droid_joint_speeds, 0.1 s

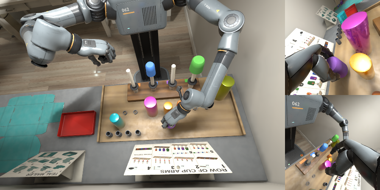R joints 76 83 -53 99 -43 88 120, 436 -160 474, 0 1 -100, -18 98 1, 31, tips 17 14 124, 26 79 125, 6 44 75, -13 41 66. L joints 74 53 -98 73 -49 30 127, 619 85 117, 2 0 -100, -47 88 -1, 53, tips 16 -11 124, 27 -81 125, 6 -80 124, -13 -40 59. Torso joints 698. Base. Camera 848 23 948, -44 -9 -89, 9 99 -14

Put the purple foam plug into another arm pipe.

[0.00, 0.00, 0.00, 0.00, 0.00, 0.00, 0.00, 0.68, 0.000, 0.000, 0.000, 0.000, 0.000, 0.000, 0.000, 0.000, 0.000, 0.000, 0.000, 0.000, 0.28, 0.21, 0.22, 0.11, 0.12, 0.65, -0.34, 0.60, 0.000, 0.000, 0.000, 0.000, 0.000, 0.000, 0.000, 0.000, 0.000, 0.000, 0.000, 0.000, 0.000, 0.000, 0.000, 0.00]
